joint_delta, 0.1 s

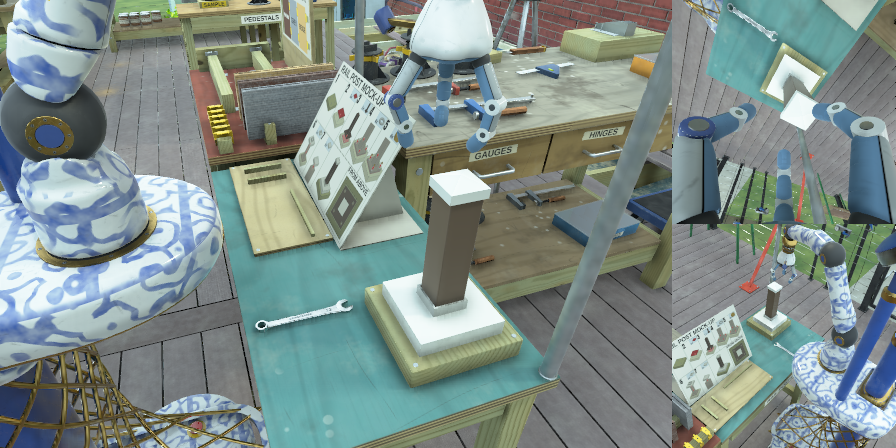R joints -2 22 -29 89 12 72 -29, 503 -158 1124, 1 0 -100, 100 0 1, 73, tips 0 -44 147, 38 22 146, -38 22 147. Torso joints 580. Base. Camera 224 -611 1349, 25 78 -57, 95 -31 -2

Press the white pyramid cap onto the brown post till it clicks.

done
